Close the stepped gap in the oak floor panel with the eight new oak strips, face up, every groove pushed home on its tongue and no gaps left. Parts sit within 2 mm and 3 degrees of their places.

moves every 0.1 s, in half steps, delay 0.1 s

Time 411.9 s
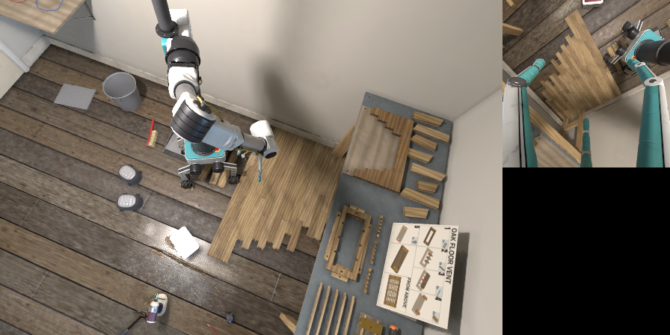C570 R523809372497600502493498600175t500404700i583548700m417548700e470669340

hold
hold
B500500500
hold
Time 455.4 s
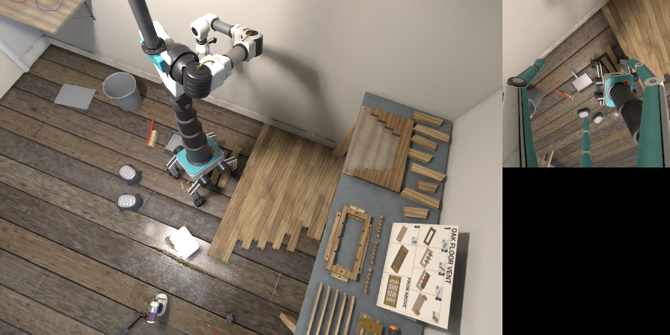C570 R451851542503600497498497400175t500404700i583548700m417548700e520747487

R598588425498528502500
R601600410498530502500
R603606391497532503500
R602612369495534503500
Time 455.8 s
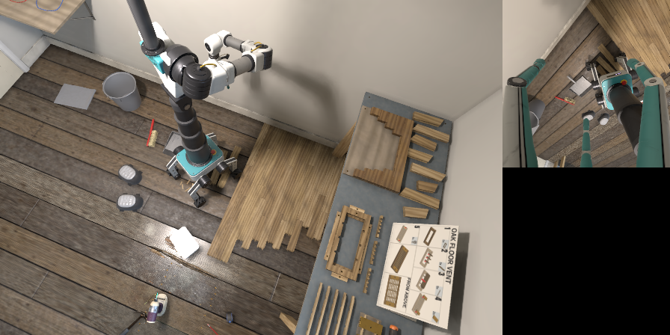C570 R467866528501600496482496402175t500404700i583548700m417548700e531754474

R596612348493536504500
R587610327493538504500
R577608309491540504500e535548388
R563600294489540506500e530540383
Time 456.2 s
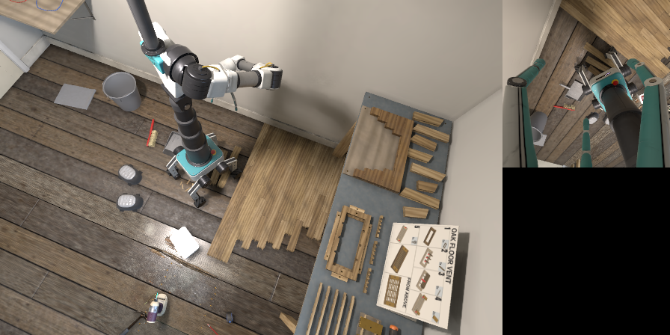C570 R483884502497600492461492408175t500404700i583548700m417548700e543763452

R549590283487540507500e523534380
R533576276487540507500e517528373
R516562271488538509500e513520372
R502548272488538509500e507512374
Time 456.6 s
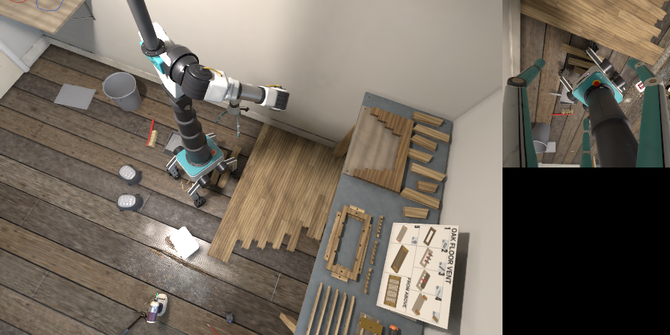C570 R490899464491599487441484421175t500404700i583548700m417548700e549768426

R488534277486536509500e500504379
R476520288486536509500e495498384
R467508302486534509500e491492391
R463498320488532509500e488488400
